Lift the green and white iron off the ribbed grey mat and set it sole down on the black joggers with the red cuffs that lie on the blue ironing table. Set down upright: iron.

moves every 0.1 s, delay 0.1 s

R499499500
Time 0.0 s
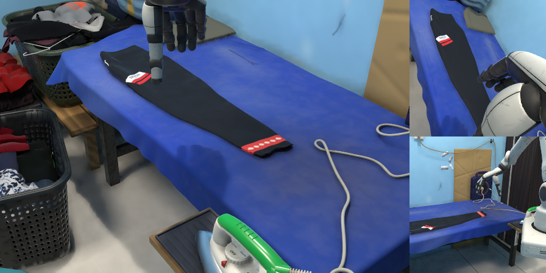C533 R479604488499600501516499599137t521485675i530648677m506649678r482650673l460647646e394486423

R500499498
R501500495500501500500
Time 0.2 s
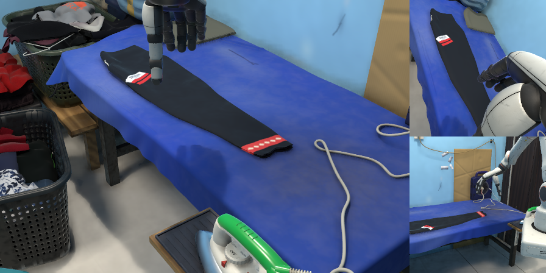C533 R479604488498600501516499599137t521485675i530648677m506649678r482650673l460647646e394486423

R504500490500503500500
R506500485500504500500
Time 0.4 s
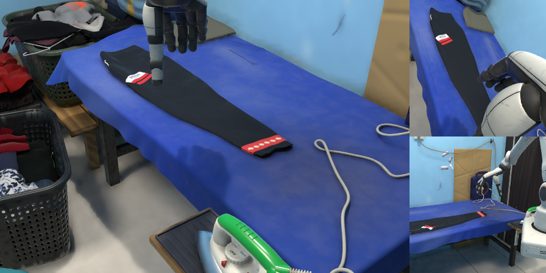C533 R480604486498600501518499598137t521485675i530648677m506649678r482650673l460647646e394486423

R509500479500505500500
R510500474500506500500
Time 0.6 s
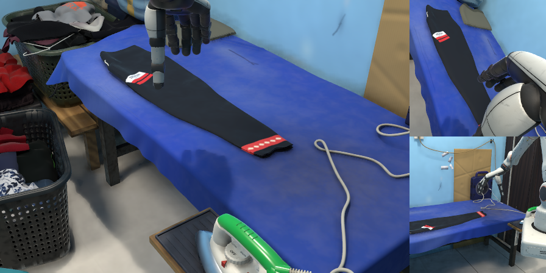C533 R482604482498600501521499598137t521485675i530648677m506649678r482650673l460647646e394485422

R512500469500507500500
R514501466500508500500
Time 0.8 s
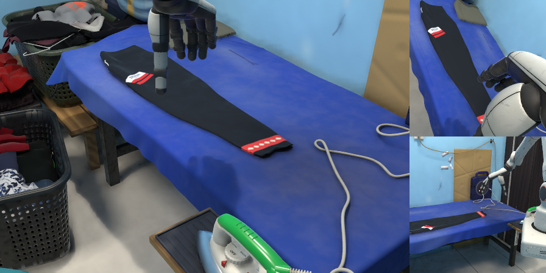C533 R484604476498600502526499597137t521485675i530648677m506649678r482650673l460647646e394485420

R517501463499509500500
R518502461499510499500
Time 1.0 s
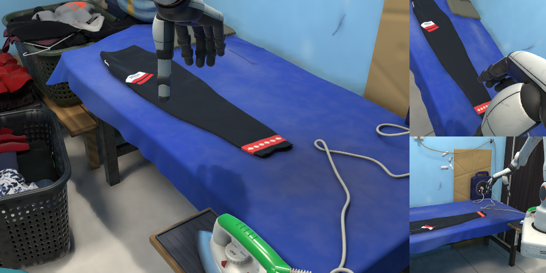C533 R488605468498600502532499595137t521485675i530648677m506649678r482650673l460647646e394485418

R519501458499510499500
R518501456499510500500
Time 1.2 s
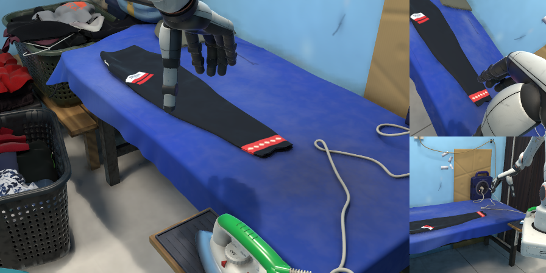C533 R492605459499600502540499592137t521485675i530648677m506649678r482650673l460647646e395485415

R518501455499511500500
R518503455499511500500
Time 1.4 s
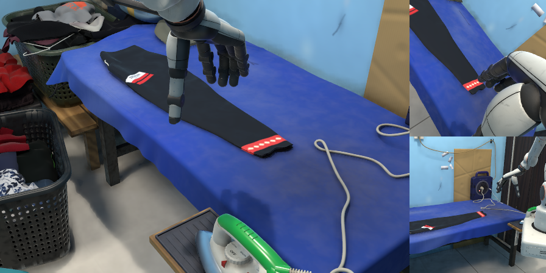C533 R497606449498600502547499588137t521484675i530648677m506649678r482650673l460647646e396486412

R519502455499511499500
R519502455499511499500
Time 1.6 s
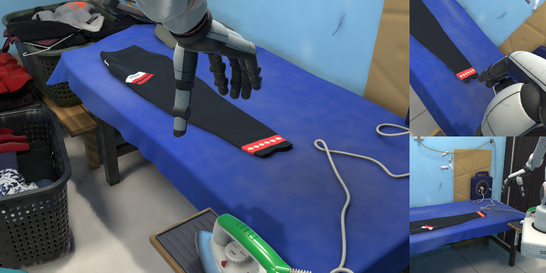C533 R501607438498600502554499584137t521484675i530648677m506649678r482650673l460647646e397486410

R519502456499511500500
R518503457499510500500
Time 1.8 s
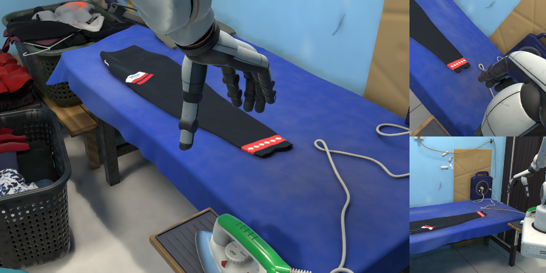C533 R505607428499600503561499579137t521484675i530648677m506649678r482650673l460647646e399487407

R516502461499509499500
R516501463499509499500
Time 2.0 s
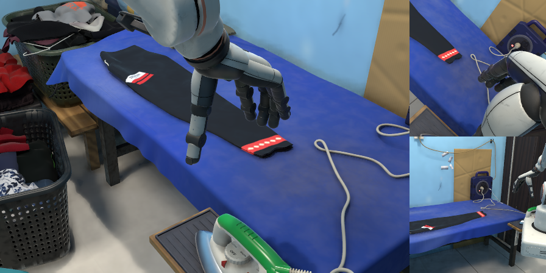C533 R509608419498600503567499574137t521484675i530648677m506649678r482650673l460647646e401489404

R515501466499509499500
R513502468499508499500
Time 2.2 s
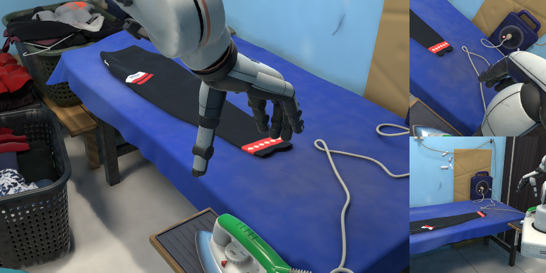C533 R513608410499600503572499569137t521484675i530648677m506649678r482650673l460647646e403490401

R510501473499506499500
R508501479499505500500
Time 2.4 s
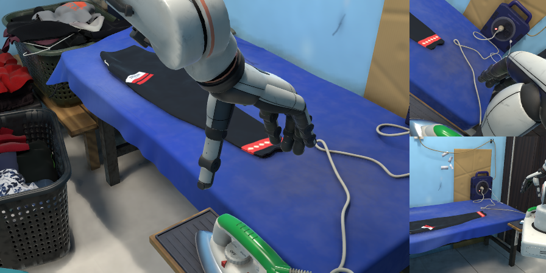C533 R515609403499600503576499565137t521484675i530648677m506649678r482650673l460647646e404491399

R506501485499504500500
R504500491499502499500
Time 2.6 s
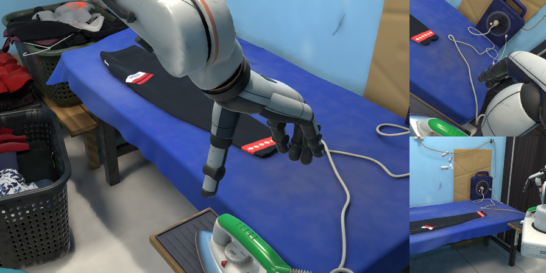C533 R517609399499600503578499562137t521484675i530648677m506649678r482650673l460647646e406492397

R502499495499501499500
hold
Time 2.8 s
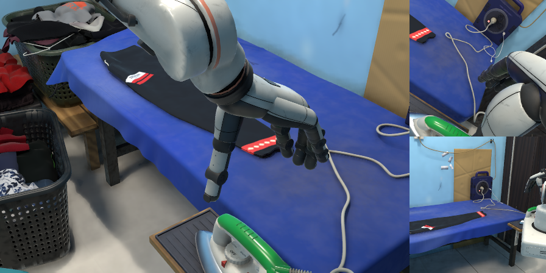C533 R518609397500600502579499561137t521484675i530648677m506649678r482650673l460647646e406493396

hold
hold
hold
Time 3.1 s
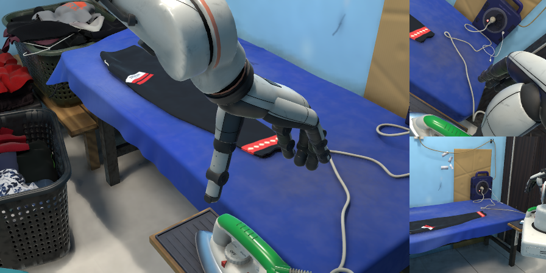C533 R518609397500600502579499561137t521484675i530648677m506649678r482650673l460647646e406493396

hold
R499499501
hold
R499499501
R499499501
hold
Rt500503501i500497501m500497500r500497500l500498501
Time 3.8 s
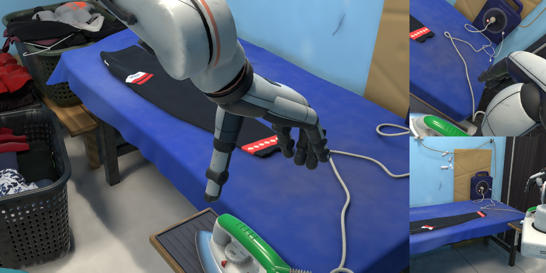C533 R518609397500600502579499561137t521484675i530648677m506649678r482650673l460647646e406493396

R499501500t500505501i500498501m500499500
R499503500t500512503i500494502m500497500r500495500l500496502
R498507500t500503501i500496501m500496500l500499501
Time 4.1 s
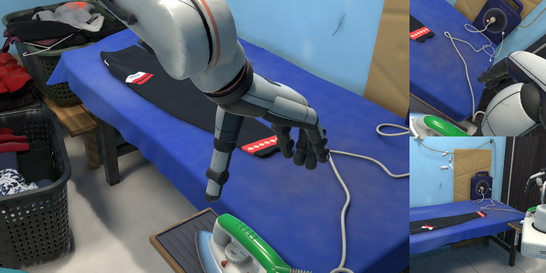C533 R518609397500600502579499561137t521487676i530647678m506647678r482647673l460645647e406493396

R497510500t500506501m500497500r500495500l500497502
R497512499500501500500t500514502i500495501m500496500
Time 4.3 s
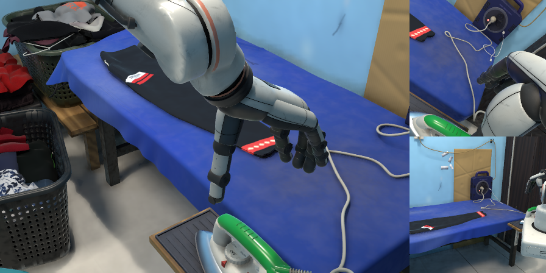C533 R518611397500600502579499561130t521493678i530642679m506646678r482645673l460644648e407493396

R497513499t500501499i500502498m500496500r500495500l500499500
R497516498t500498498i500499498m500495500r500495500l500497502
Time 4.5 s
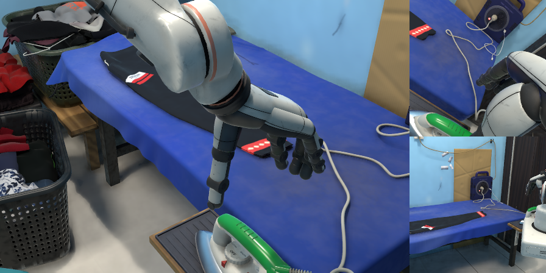C533 R517614397500600502580499560122t521497678i530637680m506644678r482642673l460642648e407494396

R498518499t500495498i500501497m500495500r500495500l500495502
R498520499500501500500t500501499m500495500r500495500l500496502
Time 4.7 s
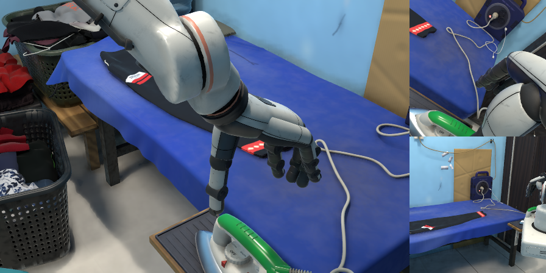C533 R517617396499600502580499560120t521497677i529636681m506641678r482639673l461639650e408495395

R498520499t500505500i500496499m500495500r500495500l500498501
R497520498t500505500m500495500r500495500l500497502
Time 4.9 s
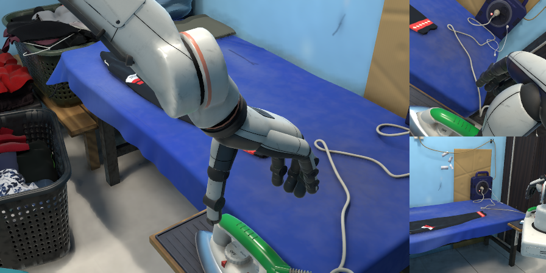C533 R517622396499600502580499560118t522497677i530635678m506638678r482636673l460637651e410496395

R497520498t500505500i500495500m500495500r500495500
R498518498500501499500t500505500i500496500m500495500r500495500l500497501
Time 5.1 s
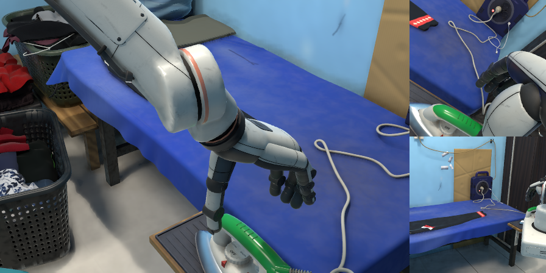C533 R516627395499600502580499560112t522500677i529632678m506635678r482633673l460636652e412498394

R498518498t500505500i500496500m500495500r500495500l500496502
R498517498t500505500i500496500m500495500r500495500l501495502
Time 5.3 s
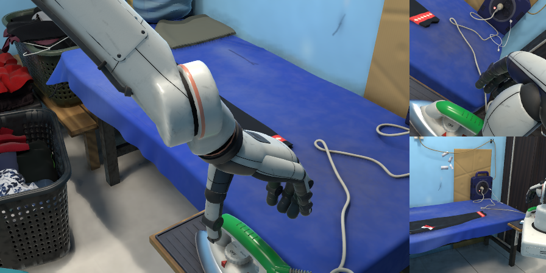C533 R516631395499600502581499559106t522503677i529629678m506631678r482630673l460633653e414500393

R498516499t500505500i500496500m500495500r500495500l501493502
R498512499t500505500i500496500m500495500r500495500
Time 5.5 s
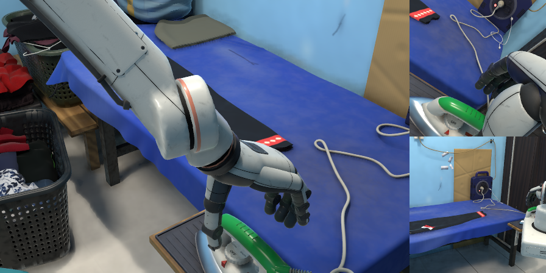C533 R515635394500600502581499559101t522506677i529627678m506628678r483627673l460630654e415501392

R498510499499501500500t500505500i500496500m500495500r500495500l500494500
R499507499t500504500i500496500m500495500r500495500
